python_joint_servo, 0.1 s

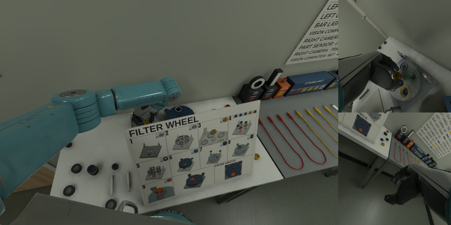R joints -52 10 56 128 70 -60 -38, 142 -466 86, 0 0 -100, 100 0 0, 44, tips 15 17 124, 24 76 126, 7 77 125. L joints 66 12 -84 62 50 -111 157, 488 186 53, 0 0 -100, 28 -96 0, 28, tips 15 -25 125, 24 -68 125, 6 -68 125. Torso joints 368. Base. Head 10 52. Camera 122 13 617, 60 11 -79, 18 -98 0
right.servo_j([-0.915, 0.171, 0.970, 2.242, 1.219, -1.052, -0.659])
right.gripper.move(0.044)
right.move_thumb(0.015, 0.017, 0.124)
right.move_index(0.024, 0.076, 0.126)
right.move_middle(0.007, 0.077, 0.125)
left.servo_j([1.145, 0.210, -1.459, 1.082, 0.876, -1.937, 2.734])
left.gripper.move(0.028)
left.move_thumb(0.015, -0.025, 0.125)
left.move_index(0.024, -0.068, 0.125)
left.move_middle(0.006, -0.068, 0.125)
torso.move(0.368)
base.move(0.000, 0.000, 0.000)
head.move(0.181, 0.909)

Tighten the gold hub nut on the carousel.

right.servo_j([-0.915, 0.169, 0.970, 2.243, 1.220, -1.052, -0.659])
right.move_thumb(0.015, 0.018, 0.124)
left.servo_j([1.138, 0.170, -1.416, 0.984, 0.899, -1.962, 2.794])
